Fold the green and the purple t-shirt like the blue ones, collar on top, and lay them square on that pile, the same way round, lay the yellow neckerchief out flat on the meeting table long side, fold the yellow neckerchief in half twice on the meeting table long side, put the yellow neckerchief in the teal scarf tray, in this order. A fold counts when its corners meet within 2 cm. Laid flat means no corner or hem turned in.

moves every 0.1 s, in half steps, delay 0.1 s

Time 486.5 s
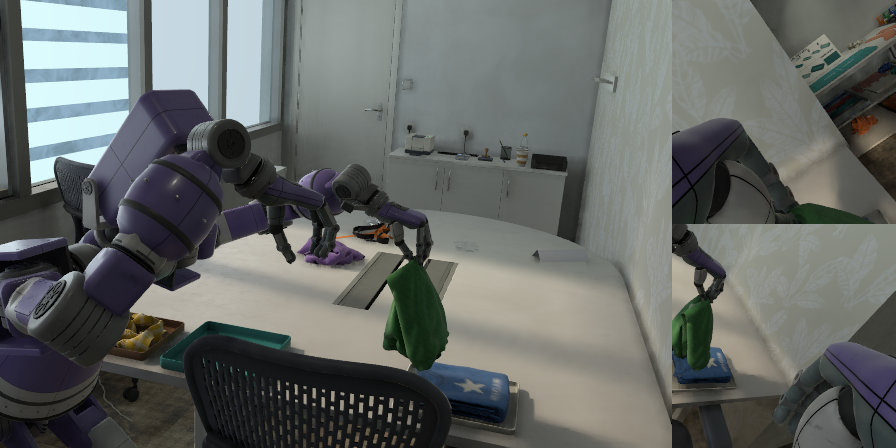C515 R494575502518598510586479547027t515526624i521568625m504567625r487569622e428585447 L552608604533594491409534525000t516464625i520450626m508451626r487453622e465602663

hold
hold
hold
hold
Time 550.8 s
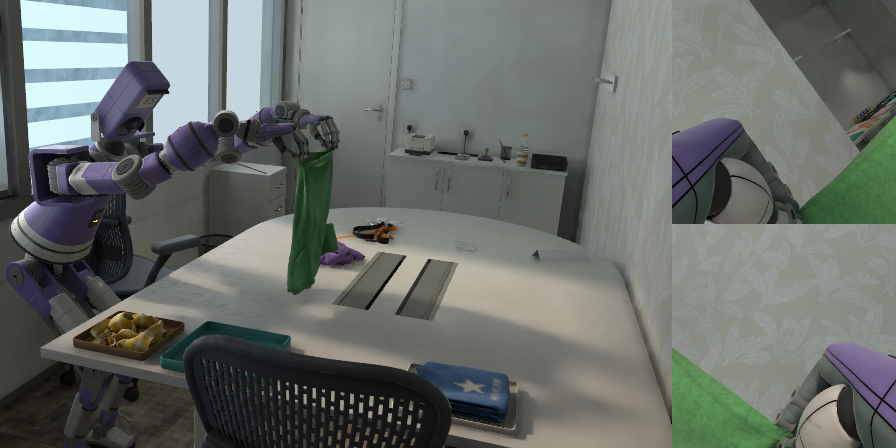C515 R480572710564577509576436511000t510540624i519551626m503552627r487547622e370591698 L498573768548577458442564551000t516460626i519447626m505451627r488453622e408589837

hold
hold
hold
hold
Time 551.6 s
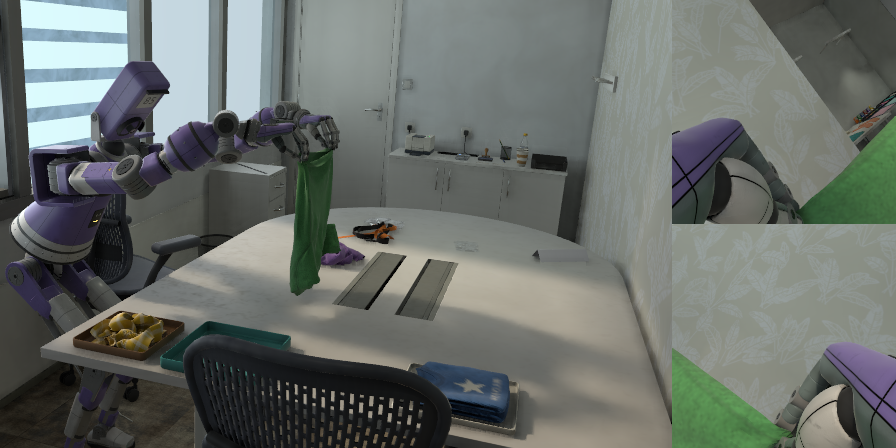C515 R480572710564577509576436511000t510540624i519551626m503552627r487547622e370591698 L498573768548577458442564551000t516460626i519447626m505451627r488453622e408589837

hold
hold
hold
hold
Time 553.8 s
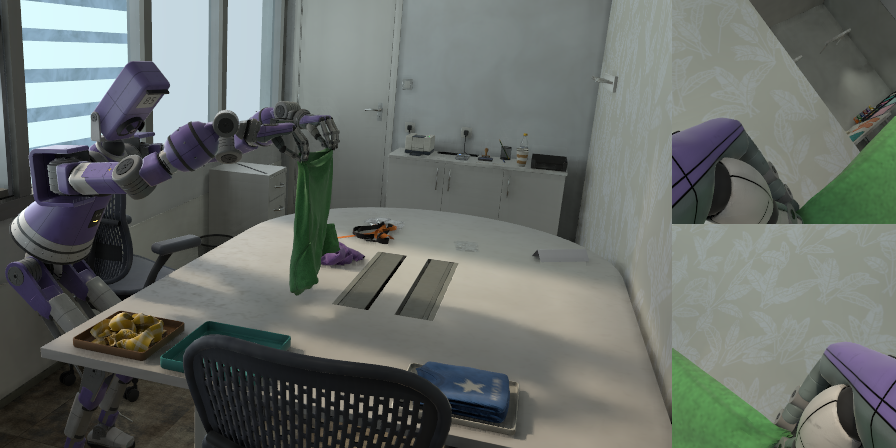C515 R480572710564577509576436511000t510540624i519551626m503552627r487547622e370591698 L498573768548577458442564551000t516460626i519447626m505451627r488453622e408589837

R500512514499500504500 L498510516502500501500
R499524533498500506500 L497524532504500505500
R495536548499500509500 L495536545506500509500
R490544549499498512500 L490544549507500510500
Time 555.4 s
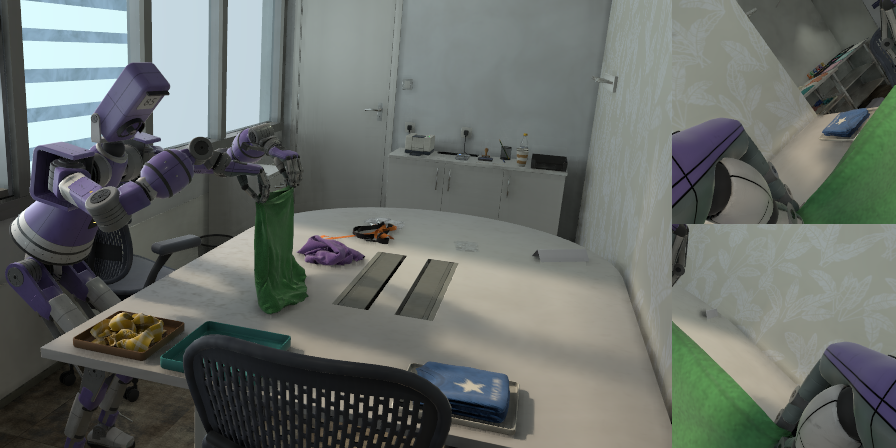C515 R449609729540591507590459519000t510540624i519551626m503552627r487547622e356610682 L466609787529592472434540564000t516460626i519447626m505451627r488453622e400609871

R447548516498494513500 L451544514509506509500
R447552516497494515500 L449550513509504511500
R448548515496496512500 L448548515510504510500
R447550516496496512500 L445548515510506510500
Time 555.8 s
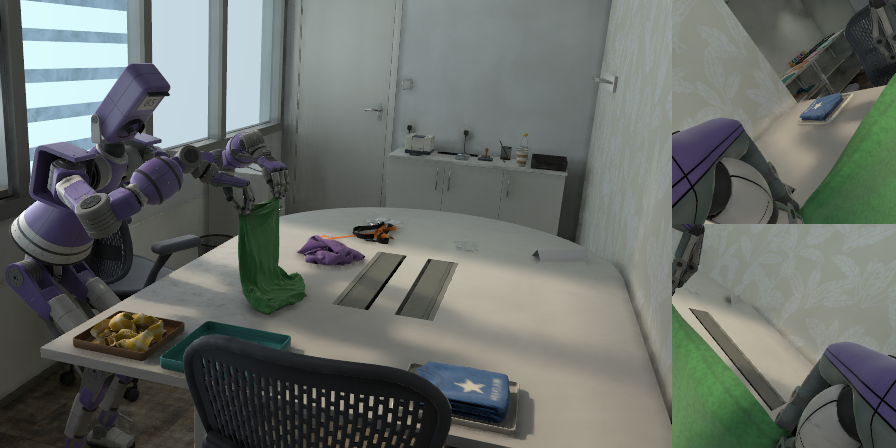C515 R439618732532594507592467522000t510539624i519551626m503552627r487547622e351614678 L457618790523594477434533568000t516460626i519447626m505451627r488453622e396611878

R450548516498494513500 L445546515509506509500
R450548516498496513500 L442548516509504509500
R450548516496496512500 L445550515507504510500
R450550516495494514500 L448554515509506511500
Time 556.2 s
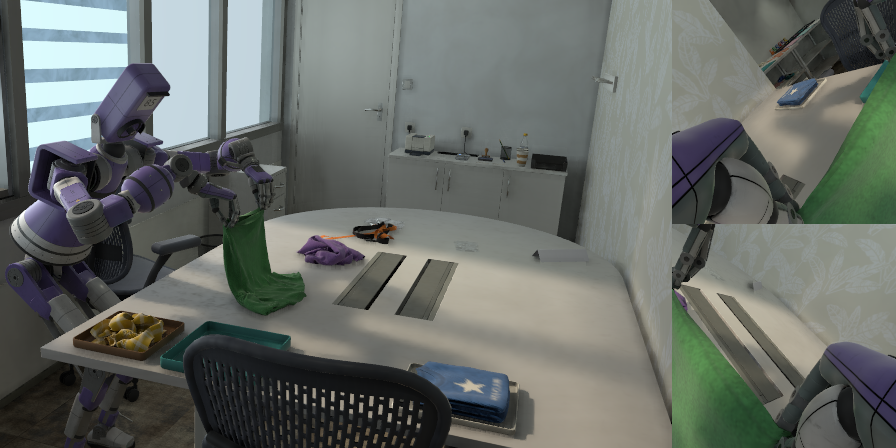C515 R425630737523597506594477526000t510539624i519551626m503552627r487547622e346618675 L442630795516597483435523572000t516460626i519447626m505451627r488453622e390613884

R451552517497494515500 L451554514510506510500
R452552515497494515500 L451554514511506508500
R451552514495494514500 L452554513510506510500e482498519
R451554514495492514500e483510493 L451554510510508510500
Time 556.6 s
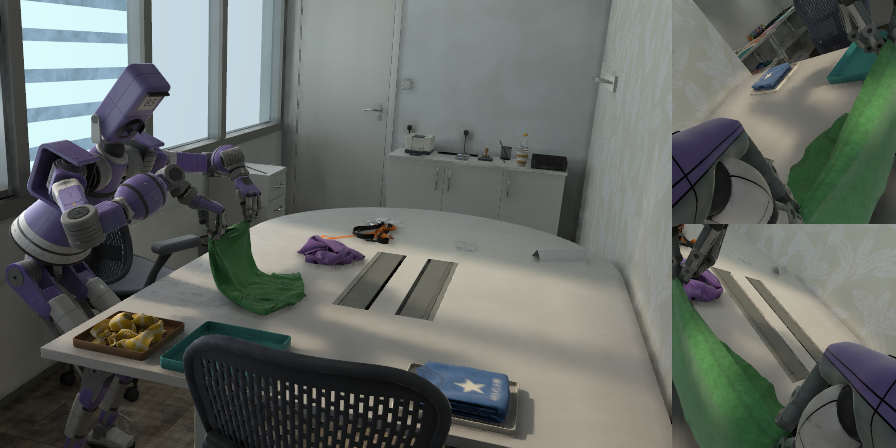C515 R414642740512599503594487530000t510539624i519551626m503552627r487547622e342621674 L431642798509599490437513577000t516460626i519447626m505451627r488453622e385615889

R452554515495492514500e485510494 L451554510511508508500
R454552514496492512500e487512498 L453554511511508508500
R454556516495492514500 L452556513512508511500
R455554515495492514500 L452554513512506511500
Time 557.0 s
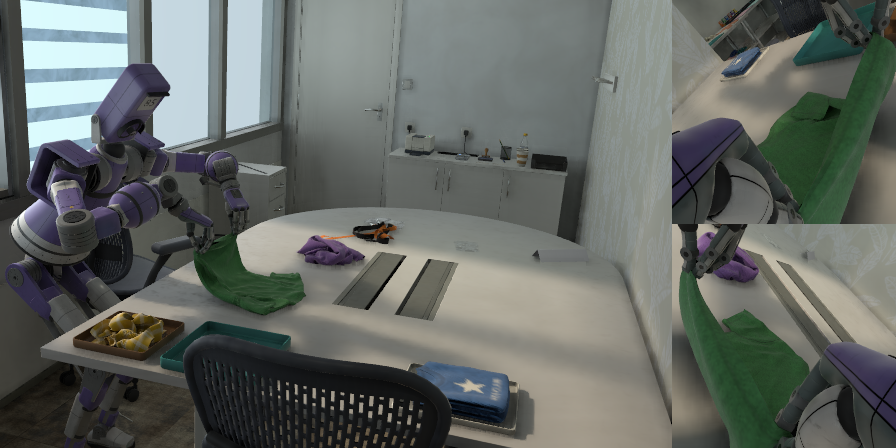C515 R404653743504600501593496535000t510539624i519551626m503552627r487547622e339624673 L421653800503600497441504580000t516460626i519447626m505451627r488453622e382615892

R452554515495492514500 L452554513511506508500
R451554514495492514500 L450554511511508508500
R451554514494494513500 L450552511511508508500
R448554517494492513500 L450552511511508508500
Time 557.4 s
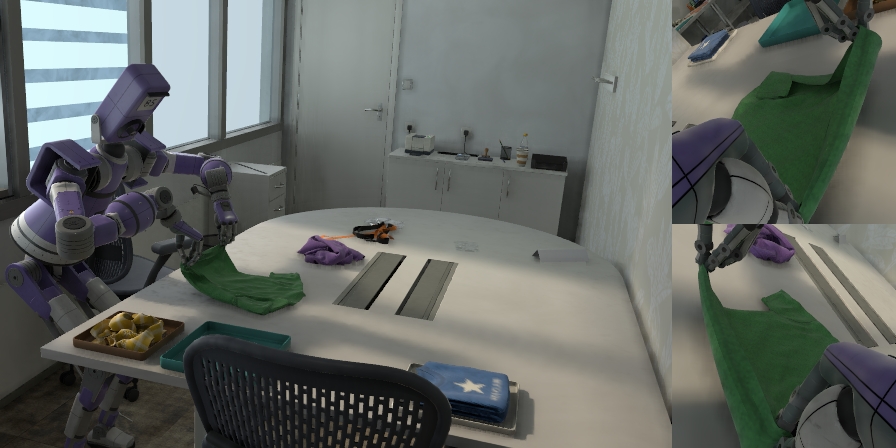C515 R392666746493600496591508541000t510539624i519551626m503552627r487547622e337629673 L409667804496600507446492584000t517460626i519447626m505451627r488453622e380617894

R450552519494492513500 L452554513511508508500
R451552517494492513500 L451554514511508508500
R459544513495494511500 L458544512510506507500
R469532510497496508500 L468530507509504504500
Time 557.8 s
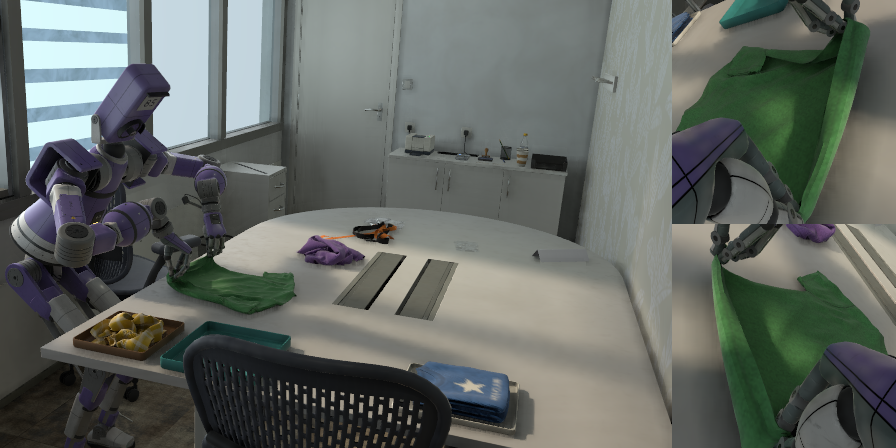C515 R381677750484598491587518546000t510539624i519551626m503552627r487547622e336634675 L398678807491598516451482585000t517460626i519448626m505451627r488453622e378621894

R484516506499498504500 L483516503
L496506499502502501500
hold
R501500498
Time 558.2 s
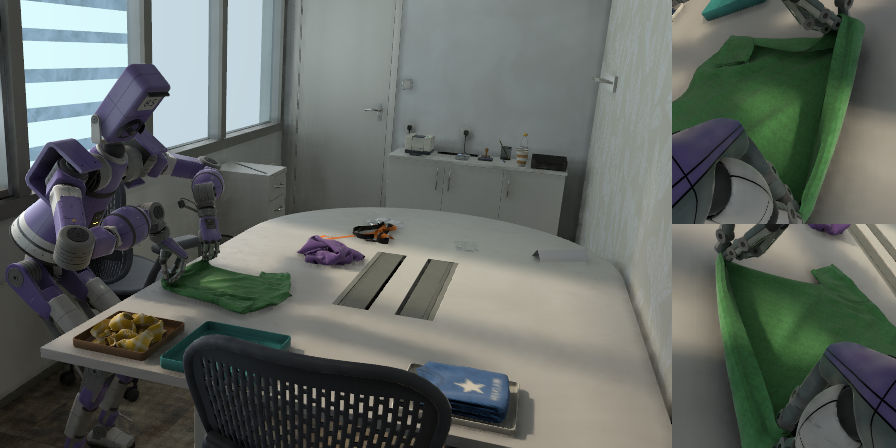C515 R378680751482598490586521547000t510539624i519551626m503552627r487547622e335636676 L395681808490598519453479586000t517460626i519448626m505451627r488453622e378622894

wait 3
B499500500
B491500499
B477500499
R494498501 B467500498
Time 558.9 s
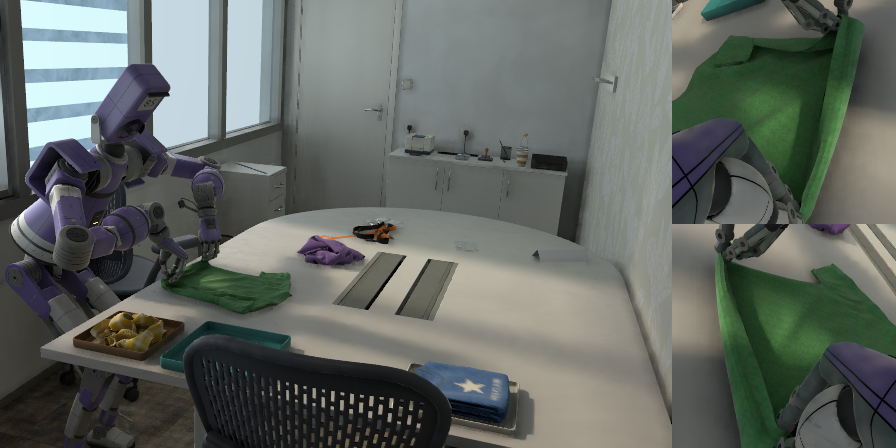C515 R377681751481598490586521546000t510539624i519551626m503552627r487547622e333636676 L394681808490598519453478586000t517460626i519448626m505451627r488453622e377622894

L493496503 B468500498
B478499499
hold
Lt501470488
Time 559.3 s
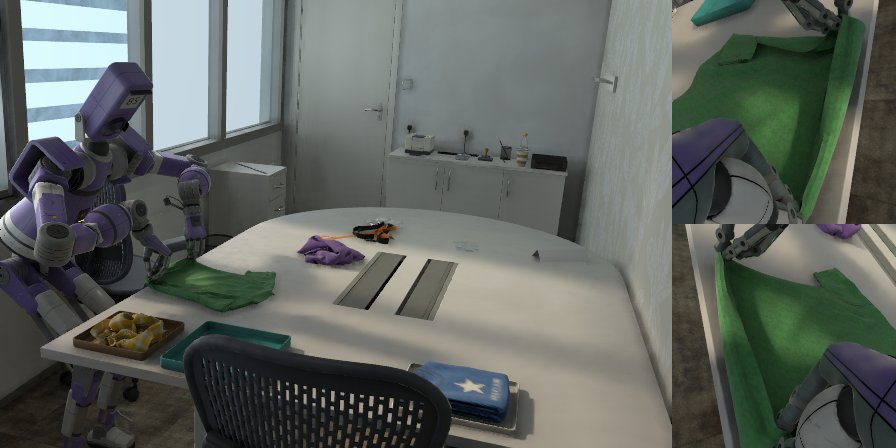C515 R363680754482598490586521546000t510539624i519551626m503552627r487547622e321636679 L381681811490598519454479586000t517460626i519448626m505451627r488453622e365622897

hold
hold
hold
hold
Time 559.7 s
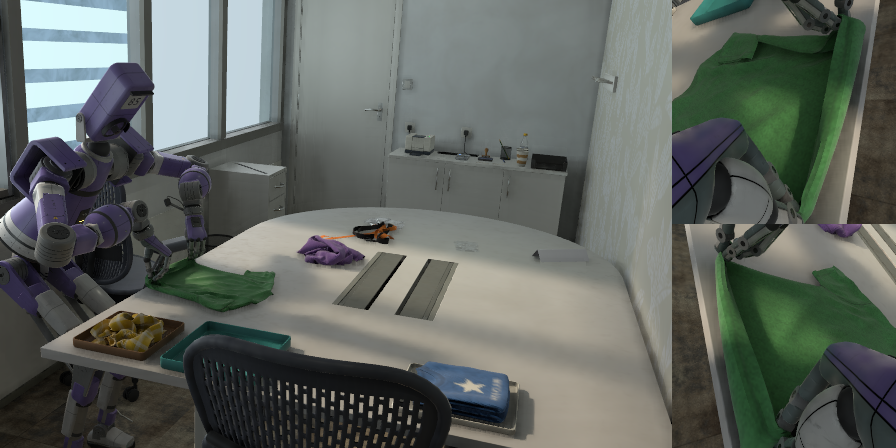C515 R365680754481598490586521546000t510539624i519551626m503552627r487547622e321636679 L382681811490598519454479586000t517459626i519447626m505451627r488453622e365622897

hold
hold
Rt507520492i501488495m502492495r500502500
Rt505504498i502502499m501505498r499513501
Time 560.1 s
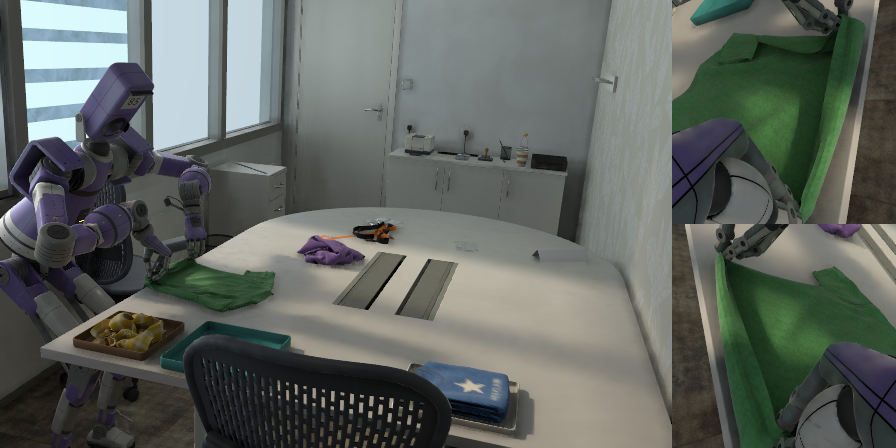C515 R364680754481598490586521546000t510539624i519551626m503552627r487547622e321636679 L382681811490598519454479586000t517459626i519447626m505451627r488453622e365622897

Rt504485501i501518501m501519499r499522501
Rt503478501i499522500m500522499r500523501
Rt502478501i499521499r501513499
Rt501490500i500510499r501508499
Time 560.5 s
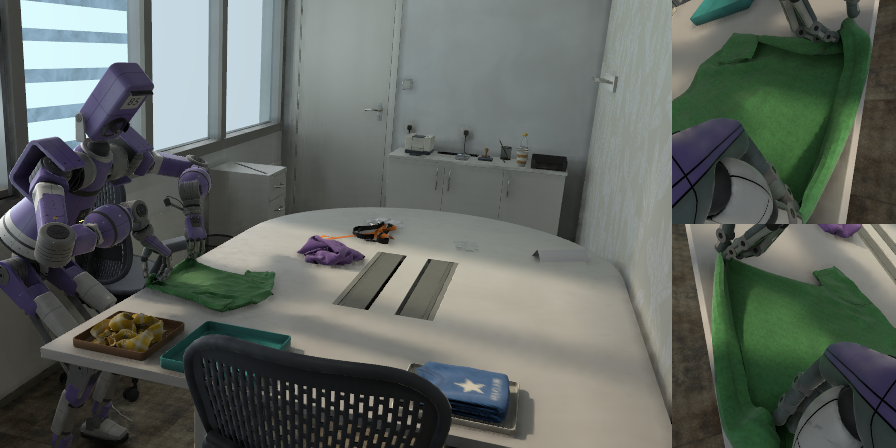C515 R364680754481598490586521546032t515524625i521570626m504572626r487571623e321636679 L382681811490598519454479586000t517459626i519447626m505451627r488453622e365622897

Rt500497500
hold
hold
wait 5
R495490494499500502500
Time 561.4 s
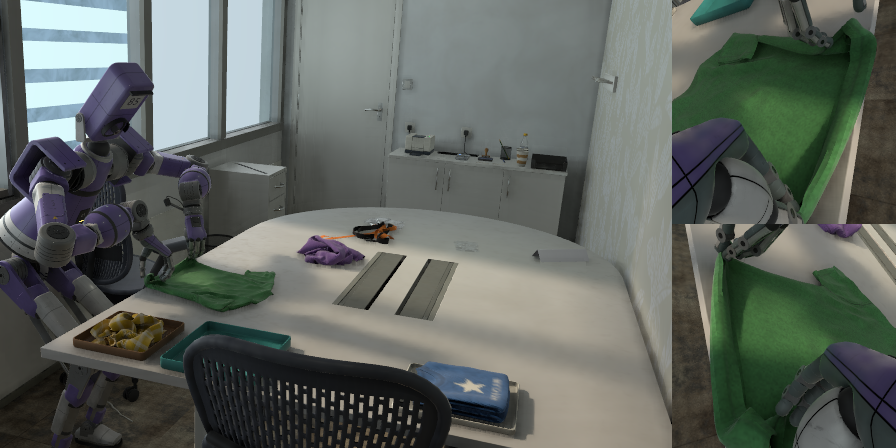C515 R364680754481598490586521546043t515517625i521576625m504575625r487576622e321636679 L382681811490598519454478586000t517459626i519447626m505451627r488453622e365622897

R491480489498498503500
R492472480498498503500
R496468470
R501464464501500498500
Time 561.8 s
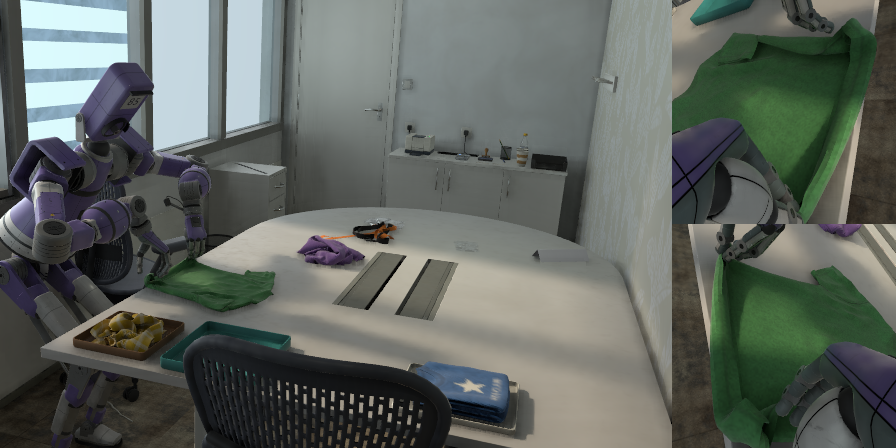C515 R363677751480597489585523547043t515517625i521576625m504575625r487576622e320634677 L382681811490598519454479586000t517459626i519447626m505451627r488453622e365622897

R504466463
R506472467501500498500
R507482476501500498500
R505490486
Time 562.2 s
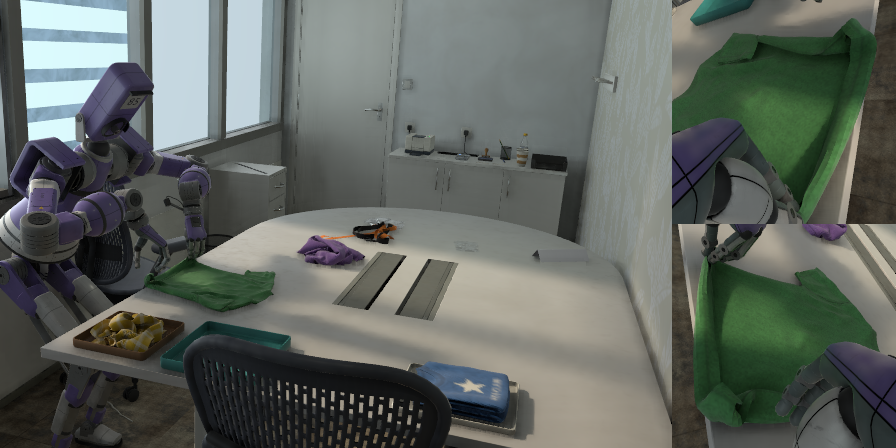C515 R364669743481598490586521547043t515517625i521576625m504575625r487576622e314627673 L382681811490598519454479586000t517459626i519447626m505451627r488453622e365622897

hold
hold
hold
R505502503501494498500t500506500i500495500m500495500r500495500
R511506508503486495500
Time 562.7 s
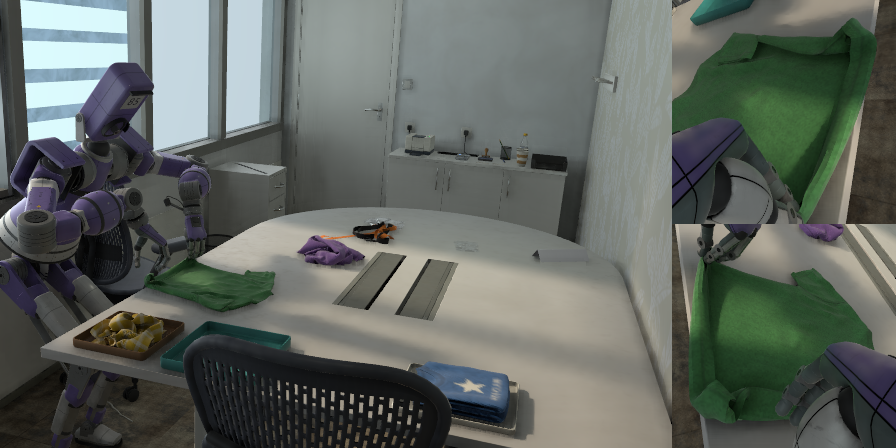C515 R364668742482598490586521547043t515517625i521576625m504575625r487576622e313626672 L382681811490598519454478586000t517459626i519447626m505451627r488453622e365622897

R517510514506480495500i500495500r500496500
R519512518507476493500t500506499
R521514519509474491500t500501500
R522514518509472491500
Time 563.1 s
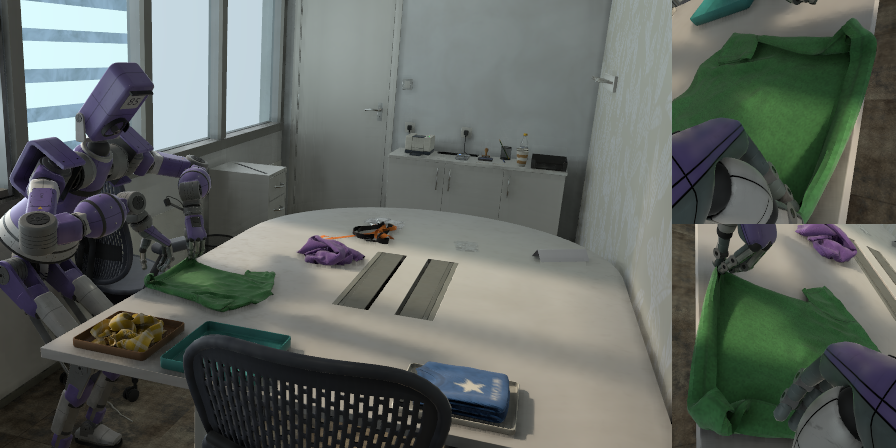C515 R367670744486599491580517557033t515523625i521571625m504571625r487571622e313627673 L382681811490598519454478586000t517459626i519447626m505451627r488453622e365622897

R522514518507474493500
R522514518507474493500
R520512517509474491500
R521512515509474491500
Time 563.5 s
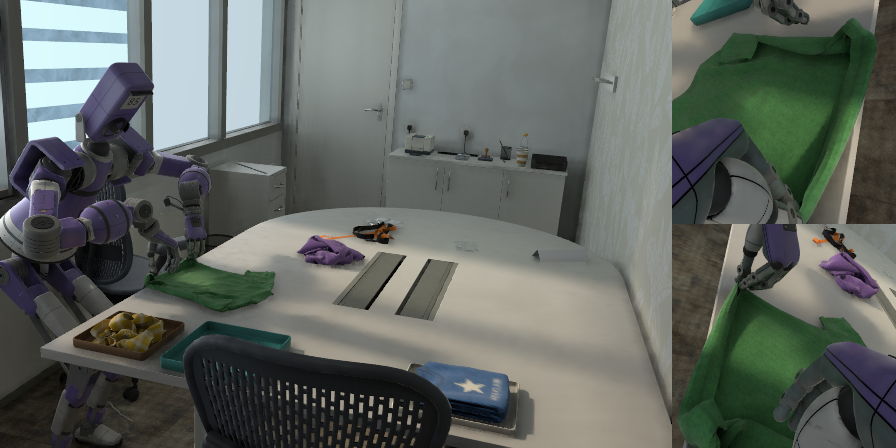C515 R373673749494600495566508575031t515524625i521570625m504571625r487571622e315630674 L382681811490598519454478586000t517459626i519447626m505451627r488453622e365622897

R520510514506478492500
R514508512503486495500
R505504506502492497500e506498502
Re501494498
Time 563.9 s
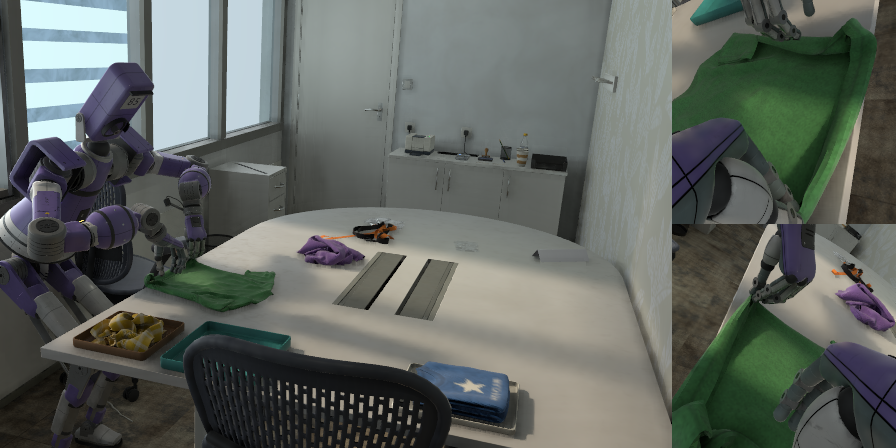C515 R377675752499600499554501584031t515524625i521570625m504571625r487571622e317632676 L382681811490598519454478586000t517459626i519447626m505451627r488453622e365622897

hold
hold
hold
R489504505499498502500
R480508508499494502500
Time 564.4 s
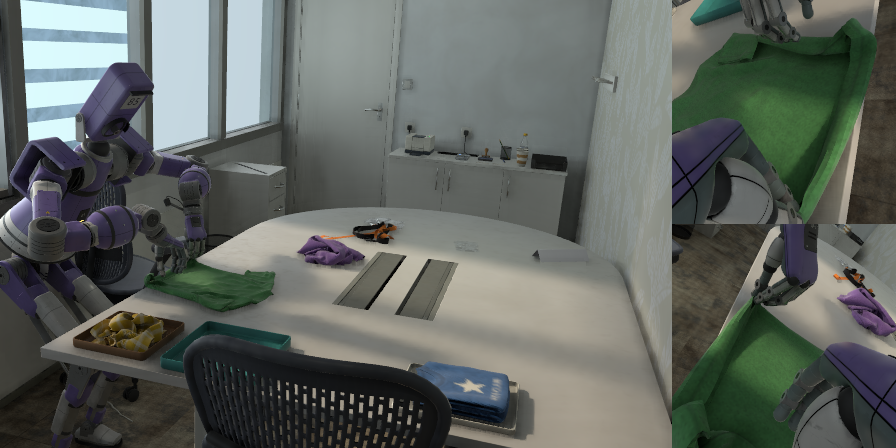C515 R377676752501600500552500586031t515524625i521570625m504571625r487571622e317631675 L382681811490598519454479586000t517459626i519447626m505451627r488453622e365622897

R474516509500490500500
R475522507500490500500
R485526504500492500500
R493528503
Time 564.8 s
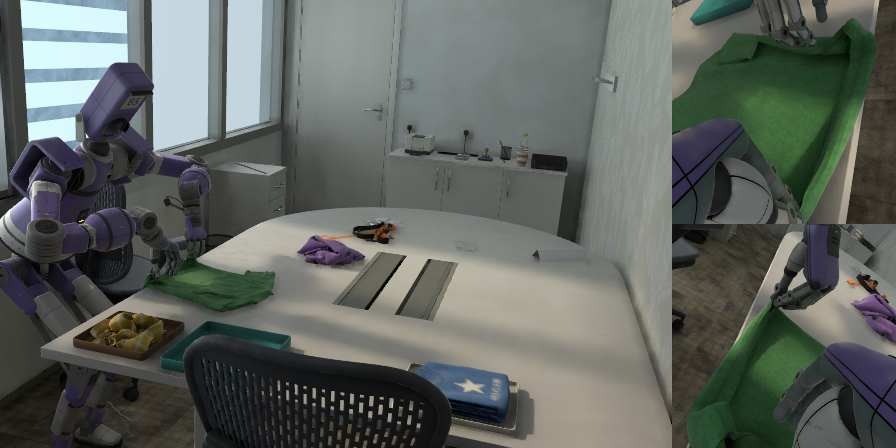C515 R372679754500600499546501589031t515524625i521570625m504571625r487571622e316633675 L382681811490598519454479586000t517459626i519447626m505451627r488453622e365622897

R497528500500498500500
R500524500
R500512500
hold
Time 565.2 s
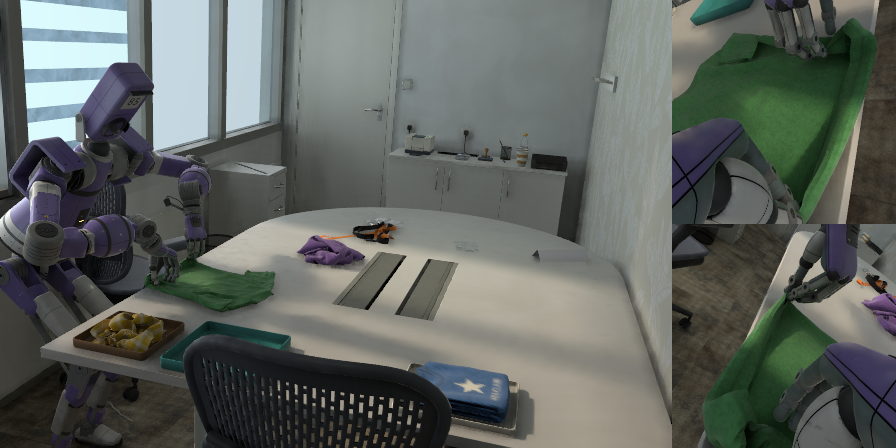C515 R371685754500600499545501590031t515524625i521570625m504571625r487571622e315635676 L382681811490598519454478586000t517459626i519447626m505451627r488453622e365622897

R500500500
hold
Rt500503500i500497500m500497500r500497500
Rt500505500i500495500m500495500r500494500
Rt500505500i500495500m500495500
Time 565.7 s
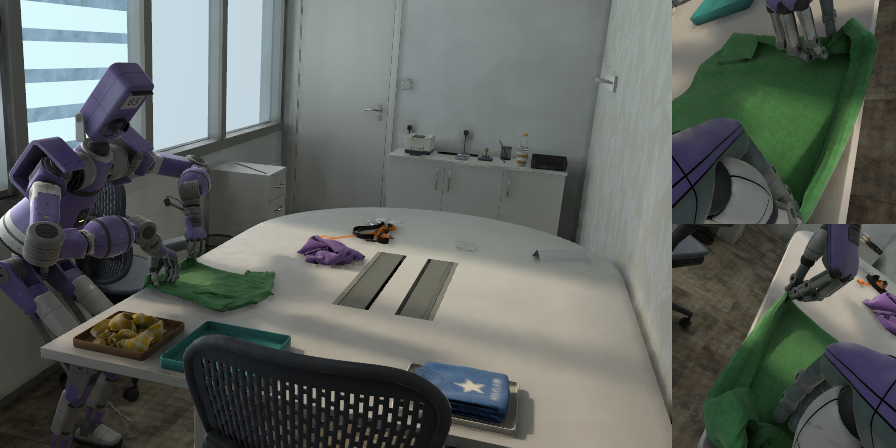C515 R371685754500600499545501590028t515526625i521568625m504569625r487569622e315635676 L382681811490598519454478586000t517459626i519447626m505451627r488453622e365622897

Rt500505500i500495500m500495500r500494500
Rt500505500i500495500m500495500r500494500
Rt500505500i500495500m500494500r500494500
Rt500505500i500495500m500494500r500494500
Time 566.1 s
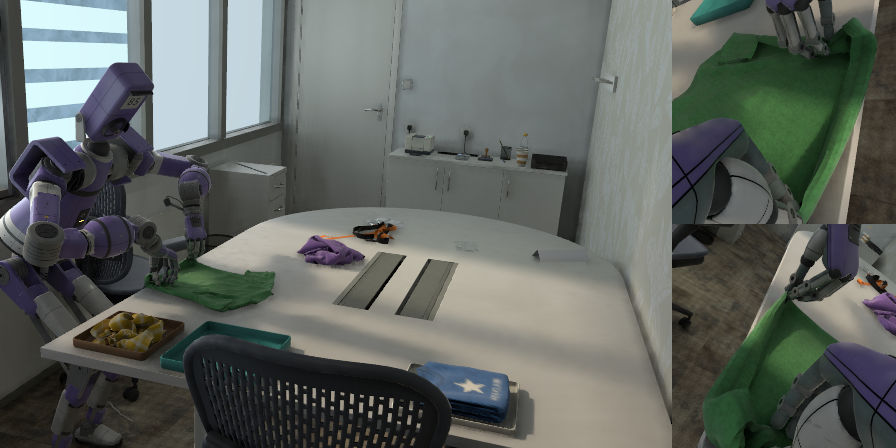C515 R371685754500600499545500590015t515532625i521562625m504562626r487561622e315635676 L382681811490598519454479586000t517459626i519447626m505451627r488453622e365622897

Rt500505500i500495500m500494500r500494500
Rt500505500i500495500m500494500r500494500
Rt500505500i500494500m500494500r500494500
Rt500505500i500494500m500494500r500494499
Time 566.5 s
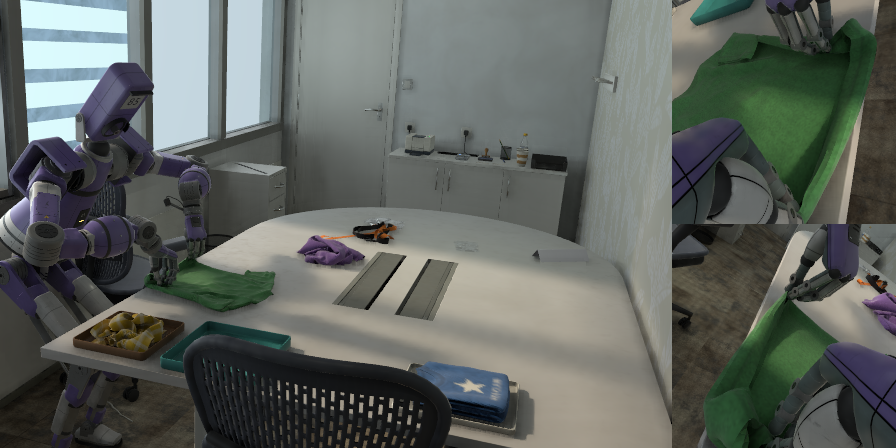C515 R371685754500600499545500590002t515538625i521555626m504554626r487553622e315635676 L382681811490598519454479586000t517459626i519447626m505451627r488453622e365622897

Rt500506499i500494499m500494499r500494499
Rt500506499i500493498m500495499
Rt500506499
Rt500506499
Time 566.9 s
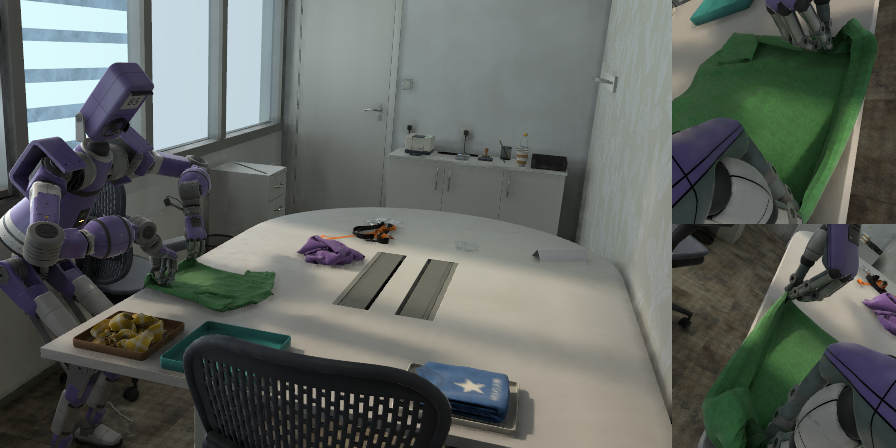C515 R371685754500600499545500590000t515542625i521550626m504548626r487547621e315635676 L382681811490598519454479586000t517459626i519447626m505451627r488453622e365622897

Rt501509496i499495498m501497498
Rt502518492i498490496m501494497
R498490499500502500500t503525489i498485494m501492496
R498480496500506500500
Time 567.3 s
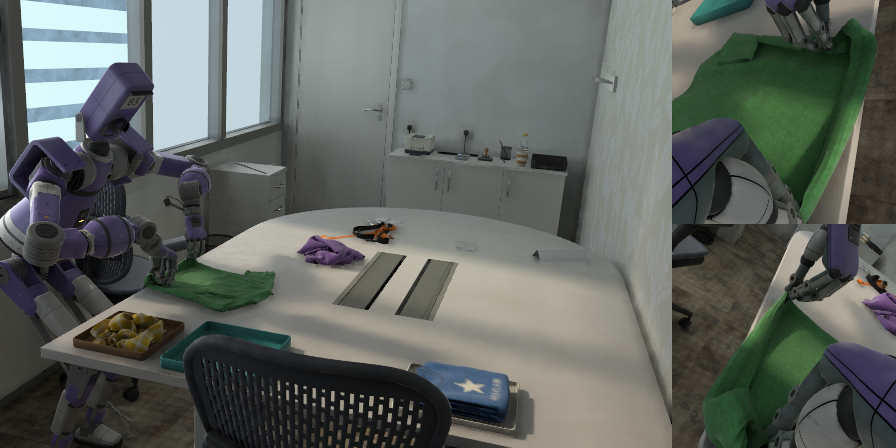C515 R371685754500600499545501589000t514543624i521551626m504548625r487547621e315635676 L382681811490598519454478586000t517459626i519447626m505451627r488453622e365622897

R497470493500508500500t504523490
R496462488500512500500m501493496
R496462482500516500500
R496468478500520500500
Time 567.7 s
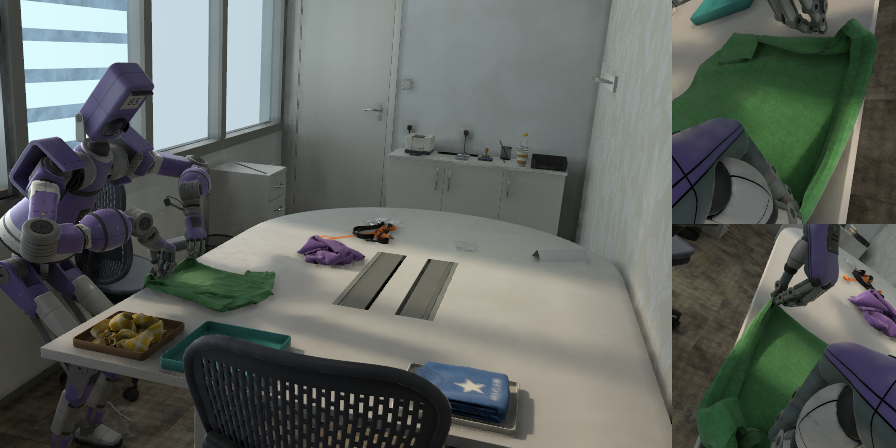C515 R371678752500600499552500586000t513543624i518551626m504547625r487547621e313632674 L382681811490598519454479586000t517459626i519447626m505451627r488453622e365622897

R495472472502524501500t502500500i503500500m500503500r500504500
R494474467502524501500
R496480468500520500500t502503499i502497499m500501499
R498486474500516500500t502514495i499491496m500497498
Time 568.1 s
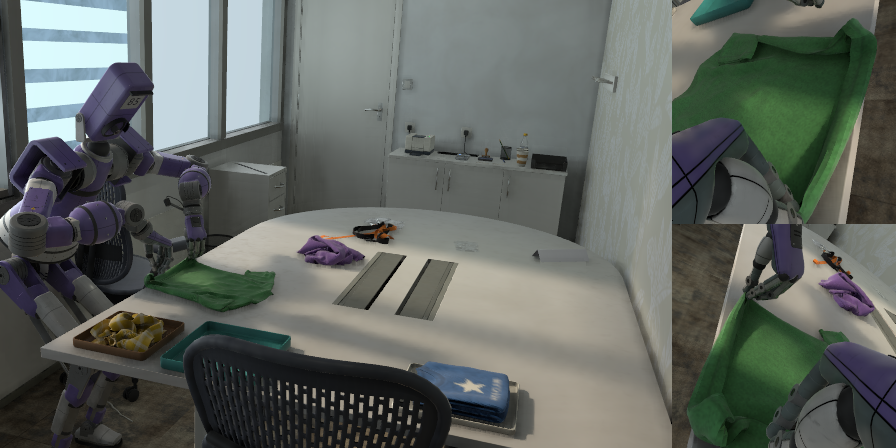C515 R369672746500600500565500576000t514542624i521552626m504550625r487550621e307628671 L382681811490598519454479586000t517459626i519447626m505451627r488453622e365622897

R500494486500510500500t502517493i498489495m501496497
Rt503518493i498489495m501496498
Rt503519492i499487495m501495498
Rt504521491i499486494m500494497
Rt503516493i499487495m500495497
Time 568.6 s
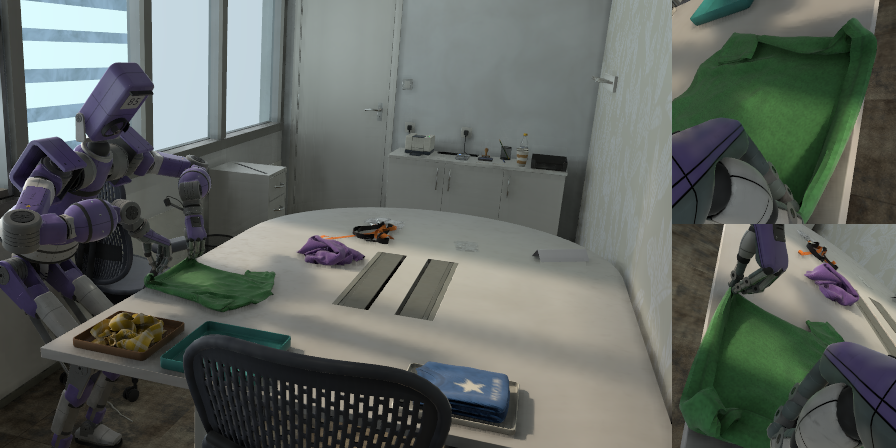C515 R369670743500600500570500572000t514546623i520552626m504550625r487551621e304626670 L382681811490598519454478586000t517459626i519447626m505451627r488453622e365622897

Rt503513495i500489496m500496498
hold
Rt503513495
Rt503511495i499491496
Rt502511496
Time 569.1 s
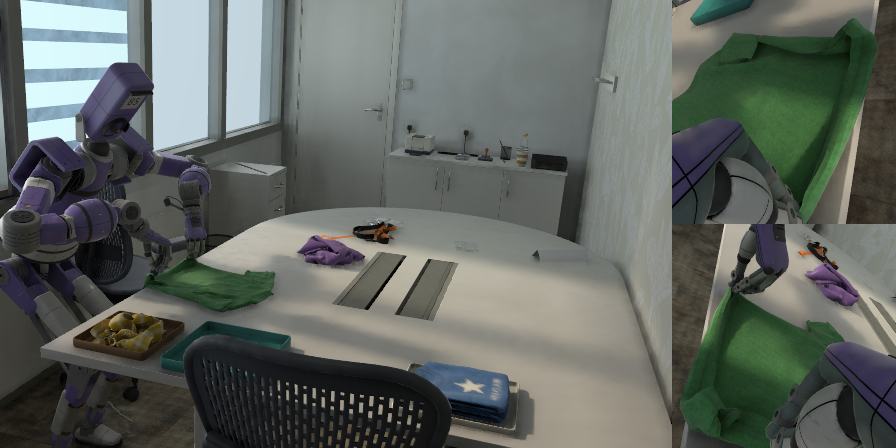C515 R369670743500600500570500572000t514546624i522552626m504550625r487551621e304626670 L382681811490598519454479586000t517459626i519447626m505451627r488453622e365622897

Rt503513495i499490496
Rt503517493i498488495m501495498
Rt503516494
Rt503514495i498489496m501496498
Rt503512495i499490496m500496498
Rt502509496i500491497m500497498
Rt502508497
Rt503512495i499490496m500496498
hold
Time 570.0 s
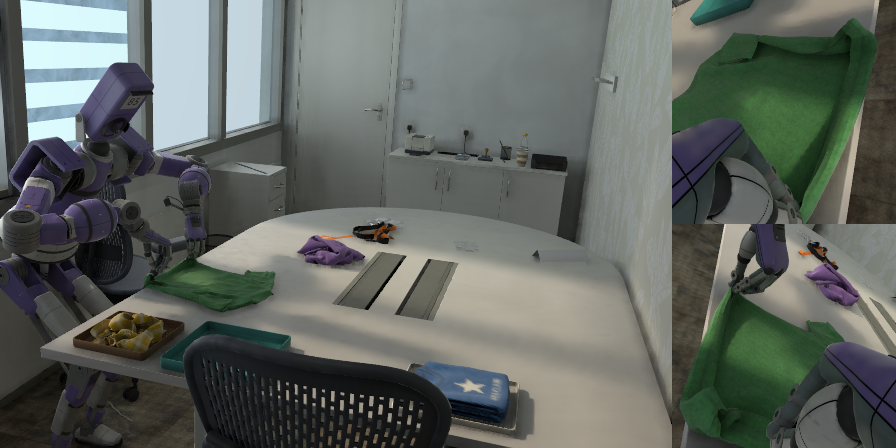C515 R369670743500600500570500572000t514546624i521552626m503550625r487551621e304626670 L382681811490598519454479586000t517459626i519447626m505451627r488453622e365622897

hold
Rt503513495i499490496m501496498
Ri499489496
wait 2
Rt503511496i500490496
Rm501497498
hold
Rt503513495i498490496m500496498
Rt503515494i498489496m500495498
hold
Rt502511496i499490496m501496498
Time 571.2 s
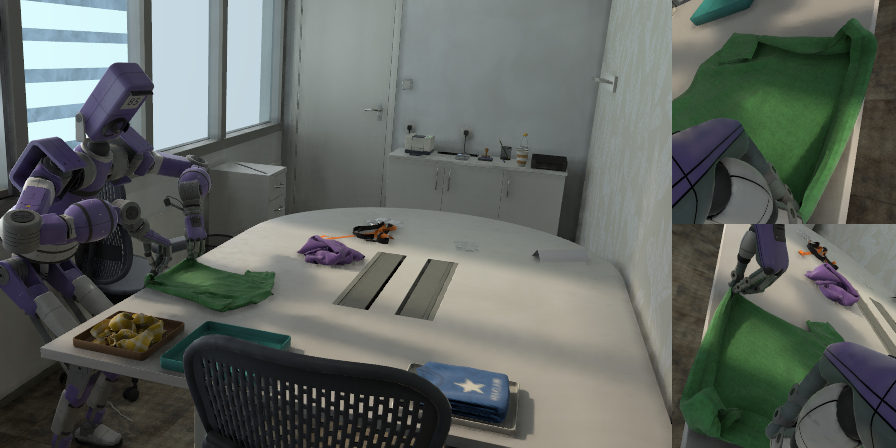C515 R369670743500600500570500572000t514546624i522552626m504550625r487551621e304626670 L382681811490598519454479586000t517459626i519447626m505451627r488453622e365622897

Rt502507497i499493497m500498498
Rt502508497i498493497m500497499
Rt502513495i498490496m500496498
Rt503516493i498488495m501495497
